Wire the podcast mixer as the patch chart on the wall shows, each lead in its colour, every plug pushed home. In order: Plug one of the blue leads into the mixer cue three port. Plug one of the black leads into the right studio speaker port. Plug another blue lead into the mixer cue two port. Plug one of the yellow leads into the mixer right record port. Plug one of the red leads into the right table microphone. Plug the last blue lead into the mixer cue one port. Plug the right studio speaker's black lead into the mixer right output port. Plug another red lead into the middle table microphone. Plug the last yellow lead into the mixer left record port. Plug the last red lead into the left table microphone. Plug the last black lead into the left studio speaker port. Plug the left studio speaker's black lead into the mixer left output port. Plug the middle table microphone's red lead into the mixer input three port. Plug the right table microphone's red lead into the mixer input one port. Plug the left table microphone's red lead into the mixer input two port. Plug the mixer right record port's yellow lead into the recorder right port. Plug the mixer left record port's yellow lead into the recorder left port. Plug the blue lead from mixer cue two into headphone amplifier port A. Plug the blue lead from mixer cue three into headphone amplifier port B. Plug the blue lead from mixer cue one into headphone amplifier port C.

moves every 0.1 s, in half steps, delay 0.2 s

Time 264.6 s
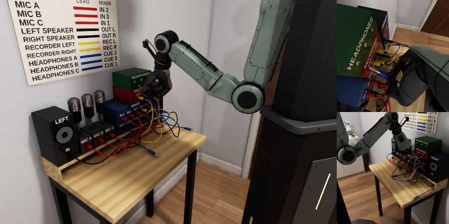C524 R478578471439579493556550566000t522545629i526563631m508554576r486551567e568556416

R495504503500502502500t501508496i501493496
Rt501505498i500495498m500501499
hold
hold
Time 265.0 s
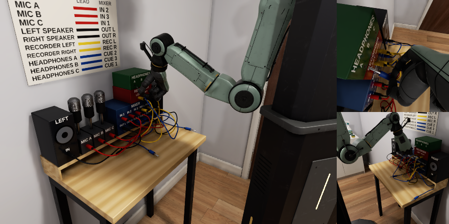C524 R476580472438578496559550564000t522545629i526563631m508554576r486551567e566556417

R498500502m500500501
R493500503
R491498504
R491498504
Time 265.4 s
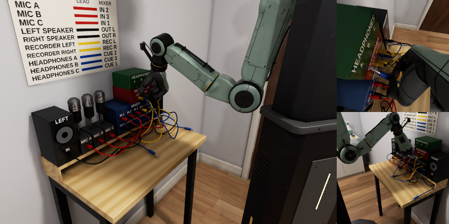C524 R476580472438578496559550564000t522544629i525563631m508554575r486551567e566556417

R490498506
R490498506500502500500
R492498506
R493498505500500498500
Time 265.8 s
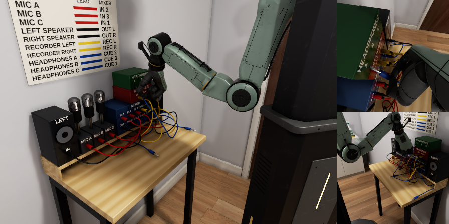C524 R473579473438578496559550564000t522544629i525563631m508554576r486551567e564556418

R497494505500498498500
R503488505t501506497
R505482507502498498500t502507497i502493496
R505478507t502508496
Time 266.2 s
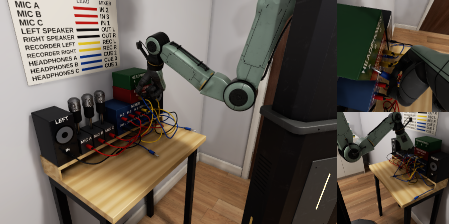C524 R473579474439579496559549564000t521545629i525564632m508554576r486551567e562555419

R505476507502498498500t503509496i502491495
R502474509502498498500t502510495i501490494
R502474511502496498500t502511495i501488493
R502476511t503511494
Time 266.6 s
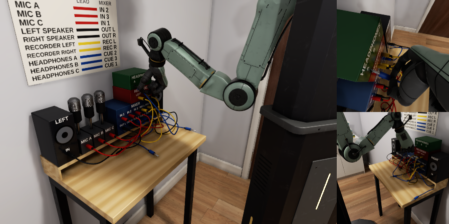C524 R475575474440580496559547565000t521545629i526564632m508554576r486551567e562555419

R500482508
R501486506500498498500
hold
hold
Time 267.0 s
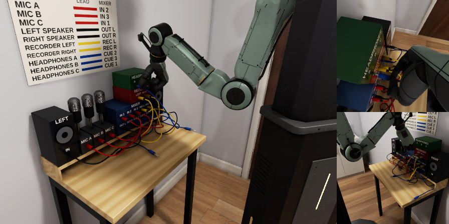C524 R476571475441581495558546567000t521545630i525564632m508554576r486551567e560555420

hold
hold
R495498503502500500500
R492500506504502499500
R488498509505502497500
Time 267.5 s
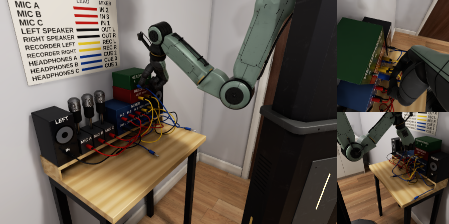C524 R476571476442581495558546567000t521545630i525564632m508554576r486551567e559555420

R483498512505500497500
R483500512504500499500
R482498514505502503500
R478500515
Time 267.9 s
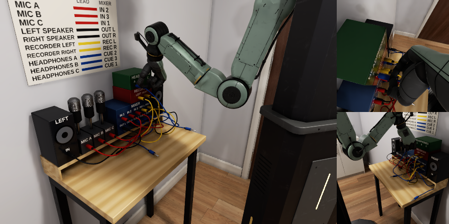C524 R474571477444583498560542568000t521545629i525564632m508554576r486551567e557554421

R476500517503502503500
R478500515503504505500
R476500515
R476500517503500503500
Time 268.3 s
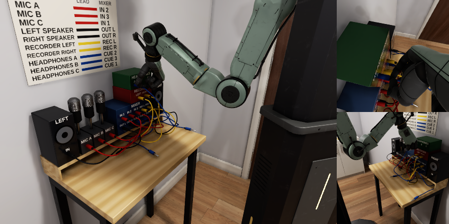C524 R472571479443582500560542568000t521545629i525564632m508554576r486551567e556554422

hold
hold
R478500515
R483500512t502506496i501494495m500500502r500499503
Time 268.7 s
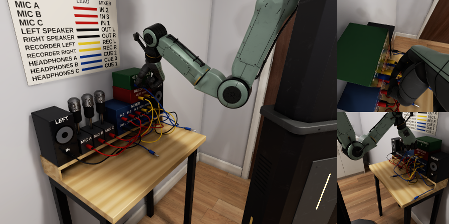C524 R472571479442581502560541568000t521545629i525564632m508554576r486551567e556554421

R488498509t502497500i500505498m500499504r500499506
R493498505t502491500i499512499m500496510r500497511
R500498500t501489501i498513500m500498510r500498510
R507498497t501489501i498511501r500499506
R516496493t500495500i499504500m500501505
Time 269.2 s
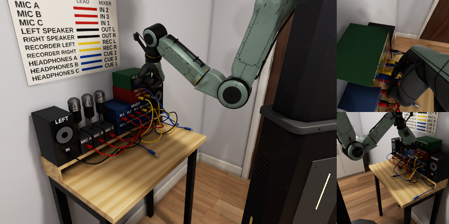C524 R472571479441581502560542569000t521544628i525569630m508553581r487550573e557554421

R521492490t500499500i500500499m500501502
R525484489t500501500i500499500
R531478491500498500500i500499500
R543478491500488502500
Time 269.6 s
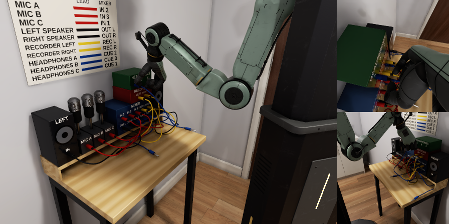C524 R474570478441581502560542569012t522534629i523579630m508552589r487548579e559555420

R554482490502478502500
R568490491503462503500
R574500492502450502500
R569510502500446500500
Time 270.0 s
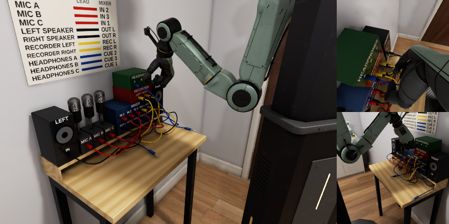C524 R483565476440580497553542574011t522535629i523578630m508552589r487549579e566556417

R561518512501446496500
R553522520502448492500
R550524526502448490500
R549526528505448489500
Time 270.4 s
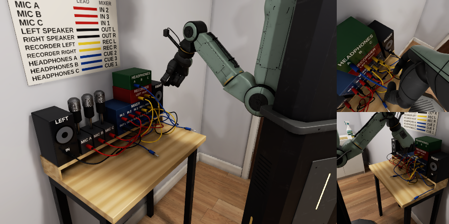C524 R499567475446580475519541589011t522535629i523578630m508552589r487549579e578557410

R549528530505446487500
R550528534507444485500
R549528536507444485500
R550530534509444488500
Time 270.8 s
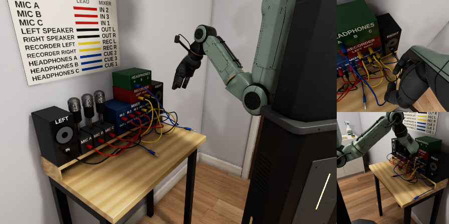C524 R511573480467584458485539591011t522535629i523578630m508552589r487549579e577557412

R550530532511442488500
R551532530513440489500
R549532530514440491500
R541536526513438495500
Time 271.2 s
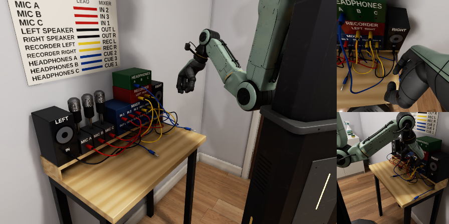C524 R523580487494589455451536579011t522535629i523578630m508552589r487549579e574557419

R532542524515434497500
R522548519516432502500
R513554515515432507500
R506556512512432511500
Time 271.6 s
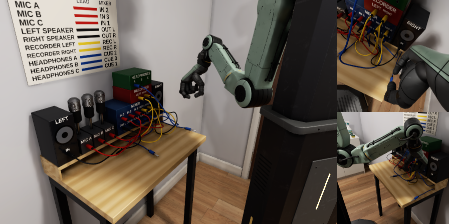C524 R533588494517593468420532551011t522535629i523578630m508552589r487549579e574556424

R504556509512432511500
R504554509509432512500
R505556507507432516500
R505556507505434515500
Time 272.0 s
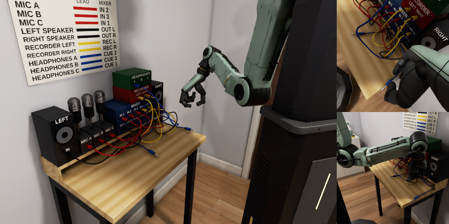C524 R536601498522597488403523505011t522535629i523578630m508552589r487549579e574556426

R504556509505432515500
R501556513500432516500
R497554514496438516500
R493550515495442513500
